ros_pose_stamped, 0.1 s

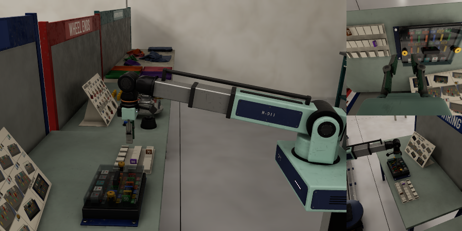R 729 -140 1062, 0 0 -100, 3 100 0, 35. Base. Camera 556 1092 1578, 0 -95 -32, -100 -1 2
pose: {position: {x: 0.7291, y: -0.1397, z: 1.0624}, orientation: {x: 0.014, y: 1.000, z: 0.000, w: 0.001}}
gripper: {position: 0.0347}
base: {forward: 0.0000, left: 0.0000, turn_left: 0.000}

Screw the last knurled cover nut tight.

finished: true
